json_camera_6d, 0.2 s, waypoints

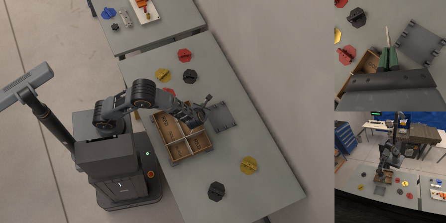R 184 -23 1639, 29 -34 89, 91 38 -15, 3. Base. Camera 1613, 2 -39 -92
{"arm": {"position": [0.184, -0.023, 1.639], "rotation": [0.293, -0.859, -0.421, 0.910, 0.385, -0.152], "gripper": 0.003}, "base": [0.000, 0.000, 0.000]}

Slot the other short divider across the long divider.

{"arm": {"position": [0.161, -0.014, 1.635], "rotation": [0.422, -0.793, -0.440, 0.804, 0.552, -0.223], "gripper": 0.000}, "base": [0.000, 0.000, 0.000]}
